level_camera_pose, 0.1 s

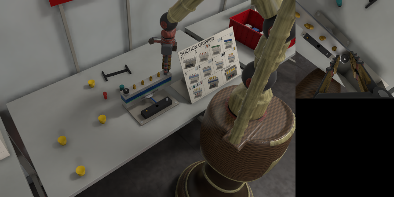R 90 848 1024, 0 100 0, 14 0 99, 36. Base. Camera 1018, -1 72 69, 100 1 0
R523712506500600500514500599036 B500500500

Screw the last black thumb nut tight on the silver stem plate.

R523712506500600500465500594036
